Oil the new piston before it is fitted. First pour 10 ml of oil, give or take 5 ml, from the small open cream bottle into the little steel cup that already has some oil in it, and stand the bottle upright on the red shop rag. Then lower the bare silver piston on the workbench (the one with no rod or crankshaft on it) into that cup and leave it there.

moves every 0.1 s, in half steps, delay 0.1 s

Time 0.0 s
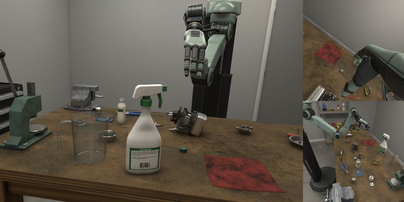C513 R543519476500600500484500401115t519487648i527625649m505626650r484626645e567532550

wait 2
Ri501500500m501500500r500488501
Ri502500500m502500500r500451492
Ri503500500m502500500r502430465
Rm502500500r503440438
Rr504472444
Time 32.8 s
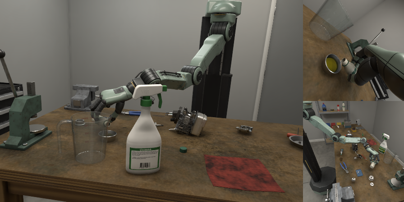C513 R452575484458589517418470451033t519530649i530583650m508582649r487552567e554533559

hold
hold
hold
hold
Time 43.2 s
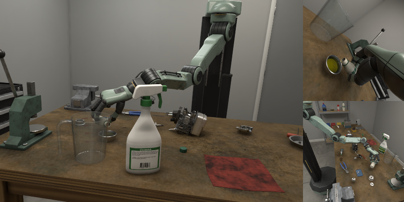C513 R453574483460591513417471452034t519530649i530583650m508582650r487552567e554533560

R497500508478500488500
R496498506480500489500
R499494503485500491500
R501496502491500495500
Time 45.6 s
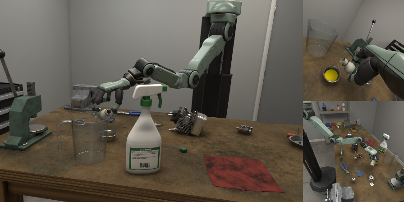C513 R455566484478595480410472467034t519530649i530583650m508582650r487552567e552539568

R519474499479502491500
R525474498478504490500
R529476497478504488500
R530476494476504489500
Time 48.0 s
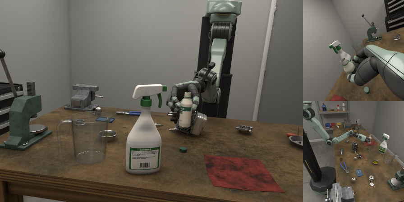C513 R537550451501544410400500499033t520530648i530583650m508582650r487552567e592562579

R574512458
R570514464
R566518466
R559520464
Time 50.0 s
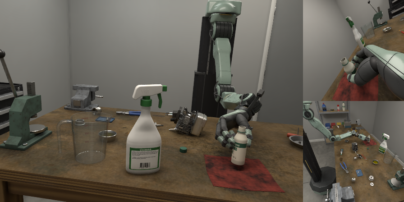C513 R574571428502542409400501499033t520530648i530583650m508582650r487552567e605557567

Rt501513498m500494498
R500502500
hold
hold
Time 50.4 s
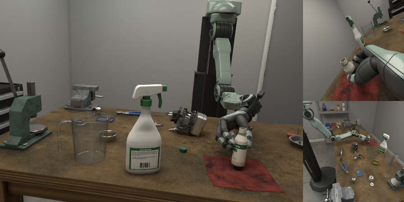C513 R574571428502542409400501499034t519530649i530583650m508582650r487552567e605557567

hold
R500502500
R500504500
R500504500502500499500
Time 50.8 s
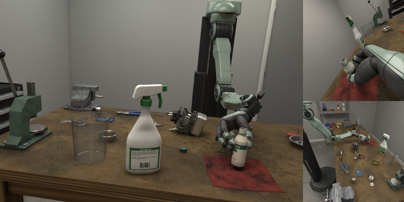C513 R574572428502543410400501499034t519530649i530583650m508582650r487552567e605557567

R500506500
R501506502
R501506502503500501500t502514496i500491497
R501504502
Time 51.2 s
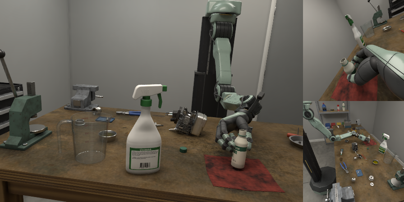C513 R574573428502544410400501499033t519530649i530583650m508582650r487552567e605557567

R500504500
R500504500
R500502500
R500502500
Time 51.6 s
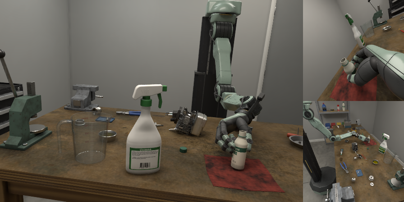C513 R574574428502544410400501499033t519529648i531582649m508582650r487552567e605557567

R498502501
R498502501
R500502500
R500502500
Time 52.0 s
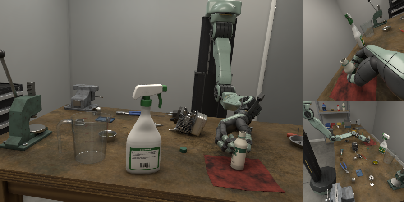C513 R574575428502544410400501499033t519529648i531582649m508582650r487552567e605557567

R500502500
R500502500
R500504500
R500506500
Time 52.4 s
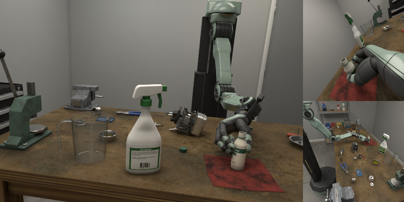C513 R574575428502544410400501499033t520530648i531582649m508582649r487552567e605557567

R500500500
hold
hold
hold
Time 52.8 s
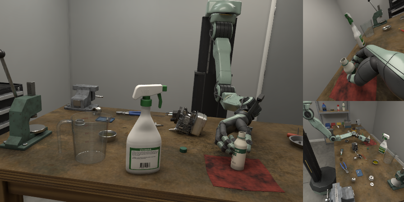C513 R574575428502544410400501499033t520530648i531583649m508582649r487552567e605557567

hold
hold
Rt501513498i499493499
Rt501506499i499497499m500498499
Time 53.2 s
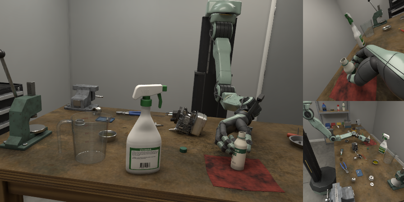C513 R574575428502544410400501499034t520530648i531583649m508582649r487552567e605557567

Rt500499500i500500499m500501500
Ri500501500
Rt500499500m500501500
Ri500501500m500501500
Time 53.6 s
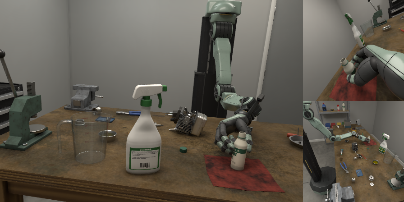C513 R574575428502544410400501499037t520528648i531584650m508583649r487552567e605557567

Rt500498500i500502500m500502500
Rt500494500i500506500m500506500r500499502
Rt499491500i500509500m500510500r500498506
Rt499489500i499511500m500512500
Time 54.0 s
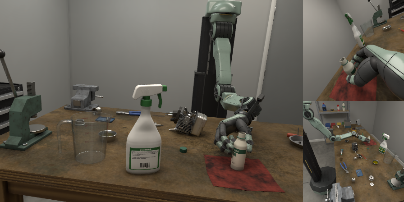C513 R574575428502544410400501499048t520523649i531590650m508589650r487551570e605557567

Rt500489500i499511500m500512500r500499506
Rt500491500r500499506
Rt500495500m500505500r500499505
Ri500502500r500499504
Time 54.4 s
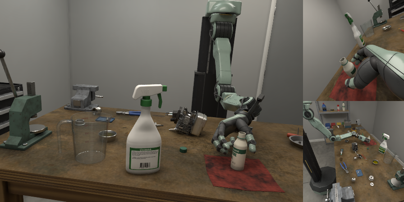C513 R574575428502544410400501499070t519511649i531601650m508601649r487549578e605557567

hold
hold
hold
hold
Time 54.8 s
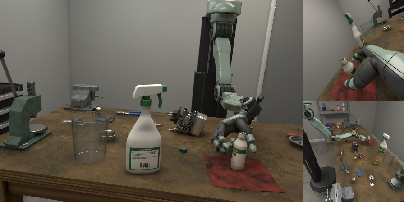C513 R574575428502544410400501499072t519511649i531602650m508602650r487549580e605557567

R502498504
R500496506
R500496511
R499492513
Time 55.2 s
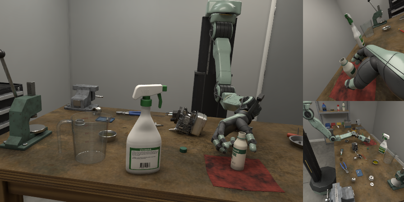C513 R574574429502544410400501499072t519511649i531602650m508602650r487549580e605558568

R498488520
R496482526
R497480529
R499476533
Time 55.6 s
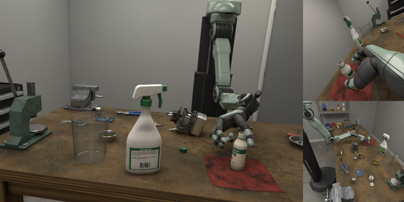C513 R573571434502544410400501499072t519511649i531602650m508602650r487549580e605560573

R497474538503498501500
R493470544503496503500
R488468548503496503500
R485466552506494504500
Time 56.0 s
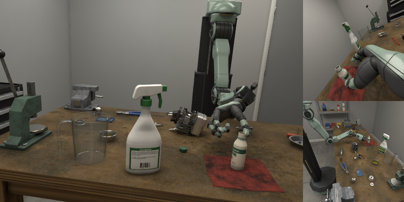C513 R572564444503546411400499496072t519511649i531602650m508602650r487549580e604564581

R479460554506492504500
R473458559509492505500
R464456563509492505500
R454456565509490505500
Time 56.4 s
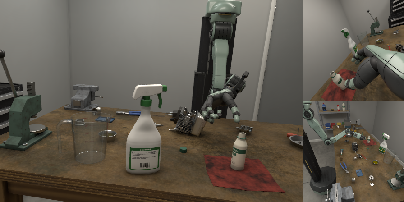C513 R566555457506552415401496490072t519511649i531602650m508602650r487549580e602567588

R447460570509490507500
R445462571512490508500
R441464570512488508500
R435464566512488508500
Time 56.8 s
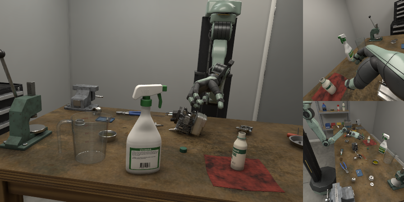C513 R554547473510559420402492481072t519511649i531602650m508602650r487549580e598569594

R432468565515488509500
R432472565515486509500
R427478563515486509500
R423482558515486509500
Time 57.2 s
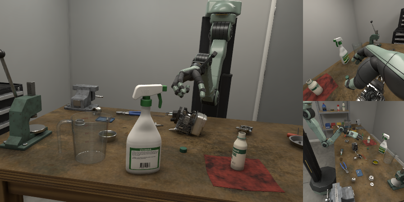C513 R539541488514568428405488470072t519511649i531602650m508602650r487549580e590568595

R420486557515486509500
R420488557515486509500i500499500m500499500
R417488556515486511500
R417488554517484510500t500501500
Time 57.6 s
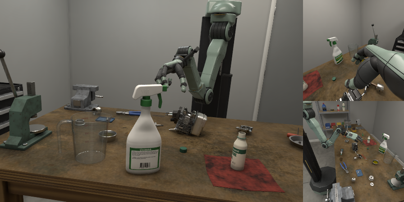C513 R521539501516576438410485458072t519511649i531601650m508601650r487549580e579565594

R417490554517484510500
R418492552517486510500i500499500m500499500
R418494554517486510500t500501500
R418496554515484511500t500501500i500499500m500499500
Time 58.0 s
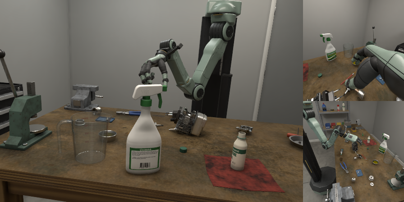C513 R503537513517585450418485446070t519511649i531600650m508601650r487549580e564559594

R418502554515484511500t500504500i500498500m500499500
R418506554515486511500t500502500m500499500
R419502549515486511500t500504500i500498500m500498500
R419498545517486510500t500500501
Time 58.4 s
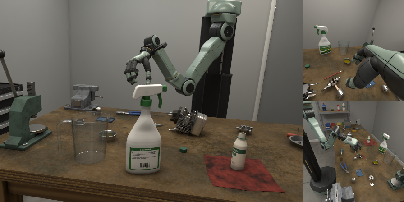C513 R484538525515591462426485434066t519514649i530599650m508599650r487549580e551552596

R418502543515486511500t500499500
R420508547515486509500t500499500
R420510547515488509500
R421510544514488512500t500501500i500499500m500499500
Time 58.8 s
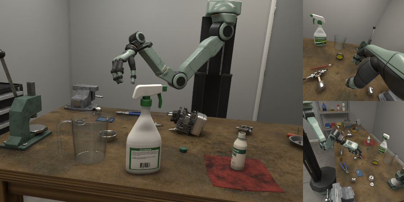C513 R468539535513595473434489426065t519514649i530598650m508598650r487549580e541545597

R427508537514488512500t500503500i500498500m500498500
R431506533513488510500t500501500i500499500m500499500
R439506530512490508500t500503500i500498500m500499500
R443506530510490509500t500500499i500500501
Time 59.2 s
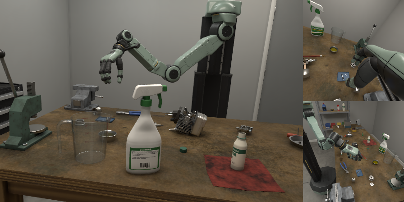C513 R451542544509599485443493418062t519516649i530597650m508597650r487549580e529534600

R447506529510490509500t500504500i500498500m500498500r500500499
R451508527510492509500t500501500i500499500m500499500r500499500
R457510522509492507500t500500501
R463508515508492508500t500499500r500500501
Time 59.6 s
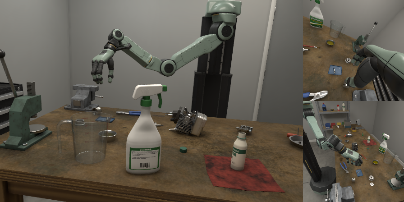C513 R440544550505600492449496414058t520518649i530595650m508596650r487548579e524528601

R467506514508494508500m500499500
R471508514507496506500t500501500i500499500
R478506509504496505500
R483504507503496503500t500501500m500499500
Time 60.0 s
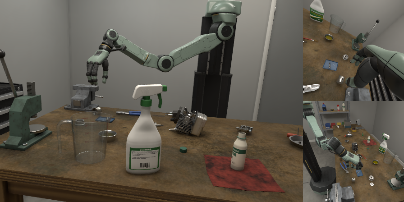C513 R433546553501600498454499411058t519518649i530595650m508595650r487548580e519521602

R489500505503498503500t500504500i500499500m500498500r500500499
R494500502t500501500m500499500
R498500501
hold
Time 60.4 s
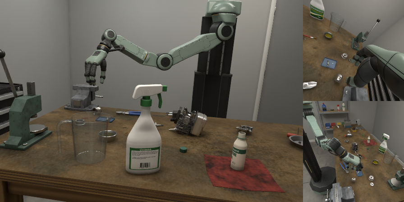C513 R431546554500600499455499411055t520519649i530594650m508594650r487548579e519519601

R500500500t500499500r500500501
hold
hold
R500508500e500508500
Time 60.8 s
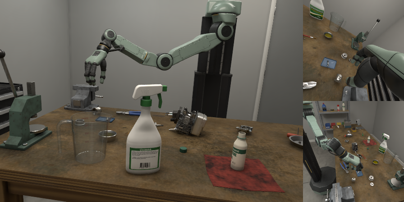C513 R431546554500600499455499411056t519519649i530594650m508594650r487548580e519519601

R500522500e500522500
R502538499e500536500
R500550500e503544501
R500548500e500544500
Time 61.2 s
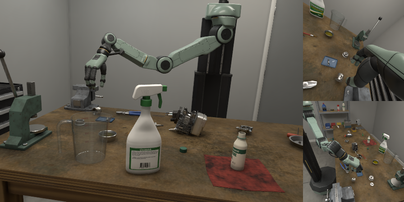C513 R431554554500600500455499411056t519519649i530594650m508594650r487548580e519526602

R500544500e500542500
R500538500e500540500
R502538499e500540500
R502540499e500540500
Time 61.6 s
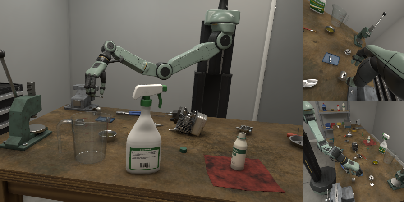C513 R431562554500600499455499411056t519519649i530594650m508594650r487548580e519533602

R500538500e500538500
R501534502e498536501
R501524502e497532499
R500512500e497520499
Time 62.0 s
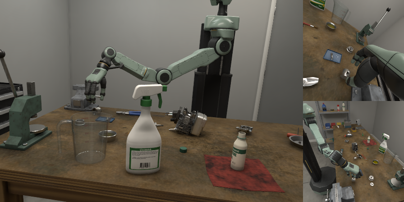C513 R431571554500600499455499411056t519519649i530594650m508594650r487548580e519543602

hold
hold
hold
hold
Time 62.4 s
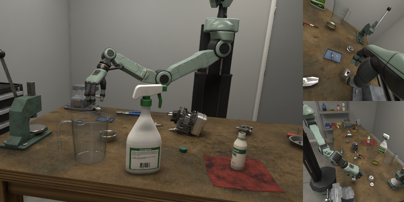C513 R431571554500600499455499411056t519519649i530594650m508594650r487548580e519544601

R502504499
R502506499t500501500
R502510499m500499500
R501516502i500498500
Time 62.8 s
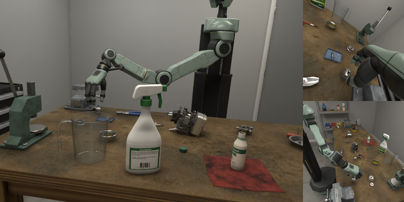C513 R431572554500600499455499411056t519519649i530594650m508594650r487548580e519544601

R501520502t500504500r500500499
R500522500t500501500i500499500m500499500
R499522498t500502500i500499500m500499500
R499520498t500505499i500497500m500497500r500500498
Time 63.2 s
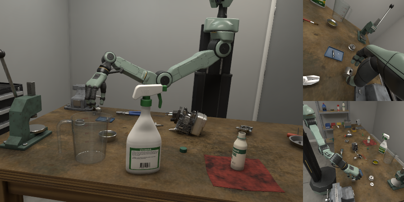C513 R431577554500600499455500411052t520521649i530592650m508592650r487548579e520546602

R500518500t500500499i501500500m500500501r500500501
R501516502t500504500i500498500m500498500r499500500
R499514503t500499500i500499500r500500501
R498510501
